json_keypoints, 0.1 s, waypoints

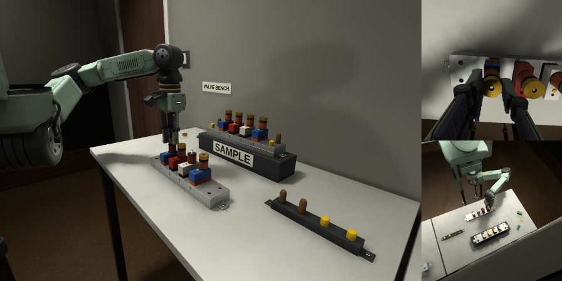R 583 21 966, -1 0 -100, 5 -100 0, 24. Base. Camera 249 -551 1175, 63 71 -32, 75 -66 1
{"arm": {"points": [583.9, 20.8, 1086.0, 582.1, 42.8, 966.0, 584.5, -0.9, 965.9]}, "base": [0.0, 0.0, 0.000]}

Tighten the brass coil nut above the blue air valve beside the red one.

{"arm": {"points": [583.8, 21.5, 1087.5, 588.2, 37.4, 967.5, 580.0, 5.6, 967.5]}, "base": [0.5, -0.1, 0.000]}
